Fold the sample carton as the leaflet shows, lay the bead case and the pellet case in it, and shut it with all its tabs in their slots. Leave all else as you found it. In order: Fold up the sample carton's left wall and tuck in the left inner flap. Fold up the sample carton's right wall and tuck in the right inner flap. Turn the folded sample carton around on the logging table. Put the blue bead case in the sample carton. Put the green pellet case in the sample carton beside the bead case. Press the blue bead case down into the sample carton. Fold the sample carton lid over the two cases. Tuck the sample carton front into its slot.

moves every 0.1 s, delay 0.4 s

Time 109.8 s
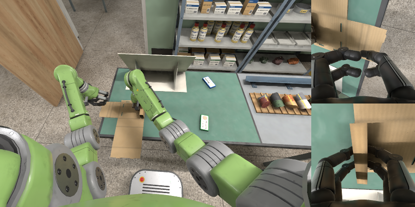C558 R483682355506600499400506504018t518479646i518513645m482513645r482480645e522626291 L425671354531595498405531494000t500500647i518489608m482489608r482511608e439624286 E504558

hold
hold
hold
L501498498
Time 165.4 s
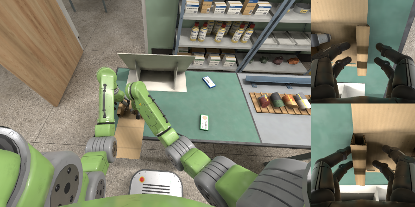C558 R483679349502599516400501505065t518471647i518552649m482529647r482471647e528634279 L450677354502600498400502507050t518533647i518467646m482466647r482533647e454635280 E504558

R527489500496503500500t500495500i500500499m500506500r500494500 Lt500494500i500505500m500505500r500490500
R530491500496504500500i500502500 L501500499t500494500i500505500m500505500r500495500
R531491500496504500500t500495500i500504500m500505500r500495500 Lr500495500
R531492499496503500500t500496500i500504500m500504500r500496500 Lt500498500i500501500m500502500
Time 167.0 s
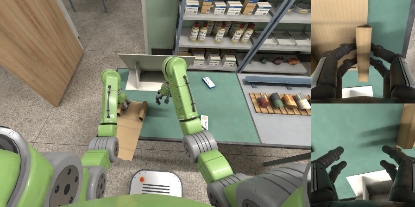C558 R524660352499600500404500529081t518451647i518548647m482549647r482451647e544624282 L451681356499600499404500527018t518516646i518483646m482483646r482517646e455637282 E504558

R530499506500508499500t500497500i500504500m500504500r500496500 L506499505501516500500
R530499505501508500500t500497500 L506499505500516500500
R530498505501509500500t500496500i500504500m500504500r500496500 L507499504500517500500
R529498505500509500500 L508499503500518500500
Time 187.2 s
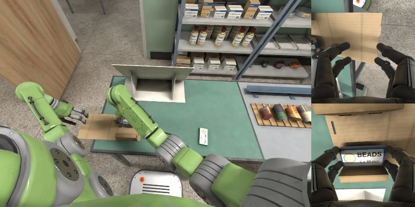C558 R465680331500600500400500506093t518444647i518553647m482553647r482445647e519631278 L401671328533594498406533503054t518535646i518465646m482465646r482535646e433613273 E504558

R502500499
R502502499
R502503499
R501503499
R501503499
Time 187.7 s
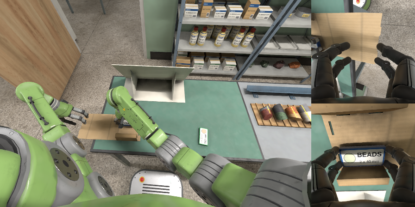C558 R465682331500600500400500506093t518444647i518553647m482553647r482445647e520632278 L401671328533594498406533503054t518535646i518465646m482465646r482535646e433613273 E504558

R501503499
hold
R501499499
hold
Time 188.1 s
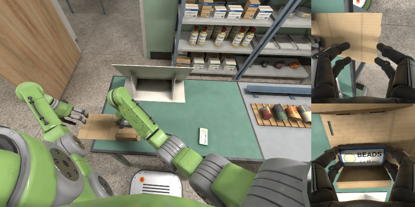C558 R465683331500600500400500506093t518444647i518553647m482553647r482445647e520632278 L401671328533594498406533503054t518535646i518465646m482465646r482535646e433613273 E504558

hold
hold
hold
hold
Rt500507501i500487501m500487501r500515501
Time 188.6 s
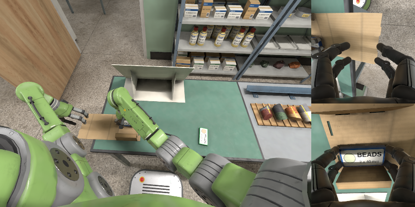C558 R465683331500600500400500506093t518444647i518553647m482553647r482445647e520632278 L401671328533594498406533503054t518535646i518465646m482465646r482535646e433613273 E504558

Rt500503500i500495500m500495500r500506500
Rt500499500i500501500m500501500r500499500
Ri500501500m500501500r500499500
Rt500498500i500502500m500502500r500498500
Rt500498500i500502500m500502500r500498500
Rt500495500i500506500m500505500r500495500
Ri500506500m500505500
Rt500498500i500505500m500505500r500497500
hold
Ri500502500r500499500
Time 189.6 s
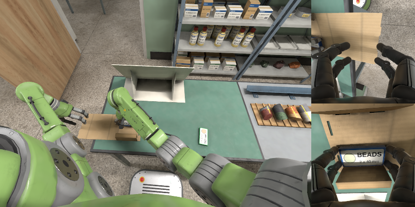C558 R465683331500600500400500506099t518441647i518556647m482556647r482442647e520632278 L401671328533594498406533503054t518535646i518465646m482465646r482535646e433613273 E504558

Rt500495500i500506500m500506500r500495500
hold
hold
hold
hold
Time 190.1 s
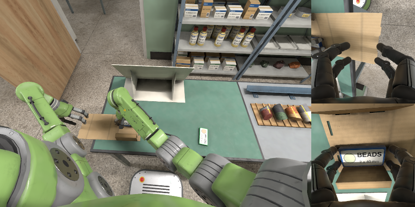C558 R465683331500600500400500506110t518437647i518563647m482563647r482437647e520632278 L401671328533594498406533503054t518535646i518465646m482465646r482535646e433613273 E504558

hold
R501496499
R501491499
R501483499
R502476499
R504470498
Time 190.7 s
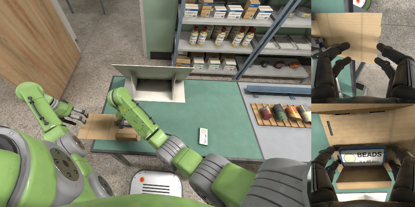C558 R465683331500600500400500506119t518433647i518567647m482567647r482433647e520632278 L401671328533594498406533503054t518535646i518465646m482465646r482535646e433613273 E504558

R509468497500499500500
R520475495500496500500
R531487493500492500500
R537493492499489499500
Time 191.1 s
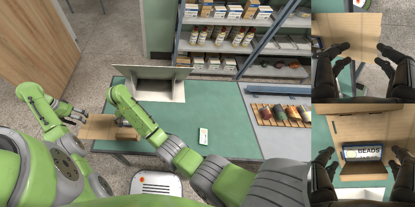C558 R465675331500600500400500506119t518433647i518567647m482567647r482433647e519630278 L401671328533594498406533503054t518535646i518465646m482465646r482535646e433613273 E504558

R539494492499488499500
R538494492499489499500
R537494492500489499500
R537495492500487499500
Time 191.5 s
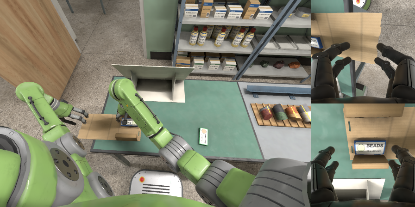C558 R475667330499600501400499498119t518433647i518567647m482567647r482433647e526630275 L401671328534594498406534503054t518535646i518465646m482465646r482535646e434613273 E504558

R538497492500486499500
R538499492499485499500
R538501492499484499500
R538502491500484499500
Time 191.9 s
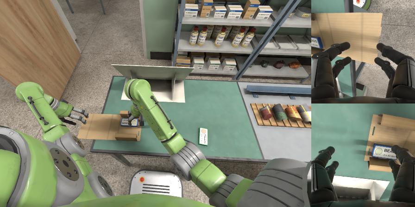C558 R490664327499600501402499481119t518433647i518567647m482567647r482433647e536629268 L400671328533594498406534503054t518535646i518465646m482465646r482535646e433613273 E504558

R538502491500484499500
R537501490500484499500
R538501490500484499500
R538501490499484499500
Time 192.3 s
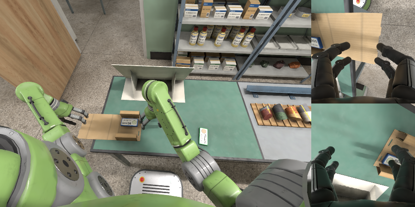C558 R506663324499600500409499459119t518433647i518567647m482567647r482433647e545629261 L400671328534594498406534503054t518535646i518465646m482465646r482535646e433613274 E504558

R538501490499484499500i500501500r500499500
R538501490500484499500
R539501490500484499500
R539501491500484499500
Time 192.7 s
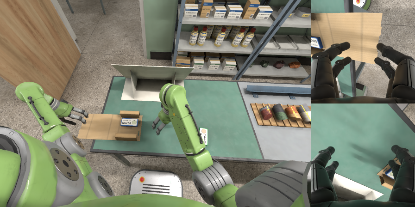C558 R522664321499600501421500439119t518433647i518567647m482567647r482433647e551627252 L400671328533594498406534503054t518535646i518465646m482465646r482535646e433613274 E504558

R538501492500484499500
R537503493500484499500
R536507493500484499500e500491487 Le500501500
R536509493500485499500
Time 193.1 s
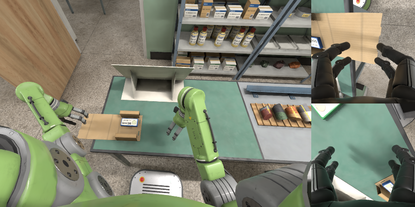C558 R538664317499600500438500422120t518433647i518568647m482567647r482432647e554625244 L400671328533594498406534503054t518535646i518465646m482465646r482535646e433613274 E504558

R535510492500485499500
R534509492500486499500
R524506494500490499500
R510502497
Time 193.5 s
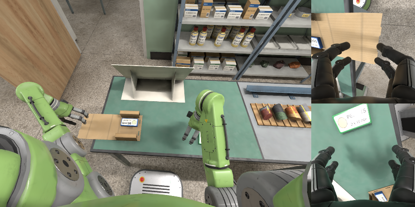C558 R554667314500600500458500409120t518433647i518568647m482567647r482432647e554623239 L400672328533594497406534503054t518535646i518465646m482465646r482535646e433614274 E504558

hold
hold
R500500499
hold
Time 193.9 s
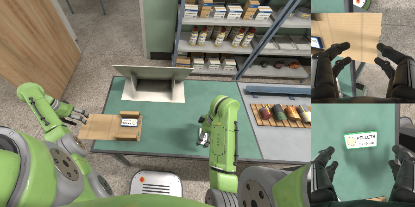C558 R565671312500600500475500403120t518433647i518568647m482567647r482432647e553623238 L400672328533594498406533503054t518535646i518465646m482465646r482535646e433615274 E504558

hold
R500500498
hold
hold
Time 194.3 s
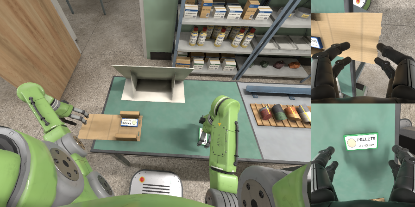C558 R565671312501600500475500403120t518433647i518568647m482567647r482432647e553623238 L400672328533594498406533503054t518535646i518465646m482465646r482535646e433615274 E504558

hold
Re500504501
Re500512502 Le500500500
hold
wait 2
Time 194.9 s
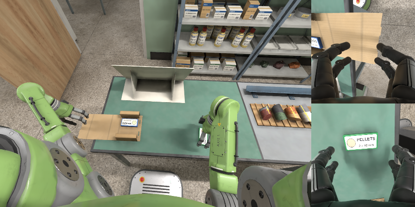C558 R565671312501600500475500403120t518433647i518568647m482567647r482432647e553623238 L400672328533594498406533503054t518535646i518465646m482465646r482535646e433615274 E504558

R501501499
R505507499501499501500i500499500
R508514500501497501500t500500499i500500499
R510517500500496500500t500504500i500494501m500494501r500506501
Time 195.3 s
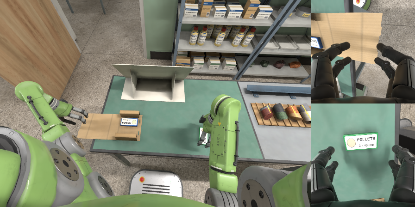C558 R565669312501600500475500403120t518433647i518568647m482567647r482432647e553624238 L400670328533594498406533503054t518535646i518465646m482465646r482535646e433613274 E504558

R509516500500497500500t500501500i500499500m500499500r500502500
R508516500t500503501i500495501m500496501r500505501
R500501498500500500500t500507501i500490502m500491502r500510502
Rt500511502i500484503m500485503r500515503
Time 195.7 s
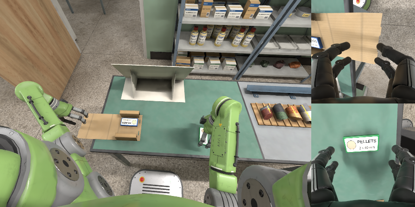C558 R567673312500600500477500403119t518433647i518567647m482567647r482432647e553626238 L400670328533594498406533503054t518535646i518465646m482465646r482535646e433613274 E504558

Rt500509501i500486502m500486502r500514502
hold
Rt500502500m500495500
Rt500489498i500516497m500516497r500484497 L501499500
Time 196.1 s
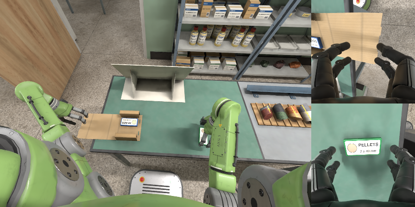C558 R567674312500600500479500402105t518439648i518560648m482560649r482440648e553627238 L400670328533594498406533503054t518535646i518465646m482465646r482535646e433613274 E504558

R501499501t500488498i500517497 L501499501 B498500500
R501499504m500515497 L501499503 B496500500
R501499506 L501499505 B493500500
R501500507 L501499507 B491500500
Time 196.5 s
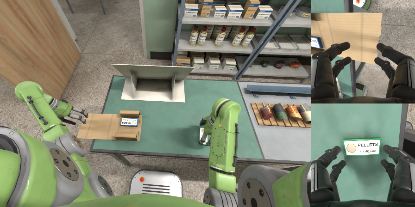C558 R567674312500600500479500402087t518446649i518549650m482549650r482451650e553627238 L400670328533594498406533503054t518535646i518465646m482465646r482535646e433613274 E504558

R501500509 L501499509 B489500500
R501499511 L501499511 B487500500
R502499513 L501499513 B486500500
R502500513 L502499514 B485500500
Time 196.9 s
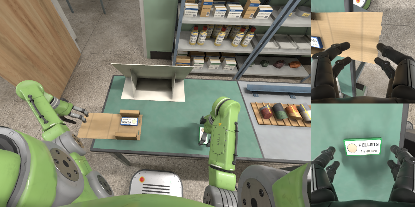C558 R568674314500600500478500402115t518434647i518565647m482565647r482435647e554627240 L400670330533594497406533503054t518535646i518465646m482465646r482535646e432612275 E504558

R502500514 L502499514 B485500500
R502499515 L502499514 B484500500
R502499515 L502499514 B484500500
R501499513 L502499514 B485500500
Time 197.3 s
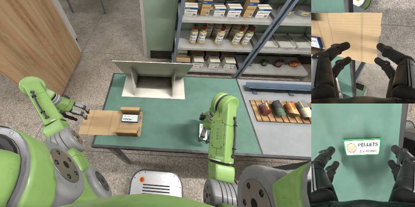C558 R568674320500600500479500402116t518434647i518566647m482566647r482435647e555627246 L401670336533594497406534503054t518535646i518465646m482465646r482535646e430612279 E504558

R501499512 L501499513 B486500500
R502500512 L501499512 B487500500
R502500510 L502499510 B489500500
R501500508 L502499508 B491500500
